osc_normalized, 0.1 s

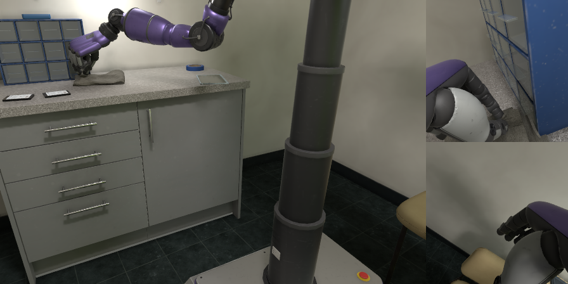R 660 78 1328, 0 0 -100, 100 0 0, 168, tips 26 -18 216, 37 182 218, 7 183 219, -22 184 213, -49 181 180. L -530 1057 962, -13 37 -92, 99 3 -13, 0, tips 27 -72 215, 28 -98 217, 12 -79 110, -17 -75 98, -39 -73 89. Camera -663 -636 1231, 43 82 -39, 89 -46 0

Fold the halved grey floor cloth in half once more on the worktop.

[0.000, 0.000, 0.000, 0.000, 0.000, 0.000, -1.00, 0.000, 0.000, 0.000, 0.000, 0.000, 0.000, 0.000, 0.000, 0.000, 0.000, 0.000, 0.000, 0.000, 0.000, 0.000, -0.017, -0.007, -0.001, 0.000, 0.000, 0.000, 1.00, 0.000, 0.000, 0.000, 0.000, 0.000, 0.000, 0.000, 0.000, 0.000, 0.000, 0.000, 0.000, 0.000, 0.000, 0.000]
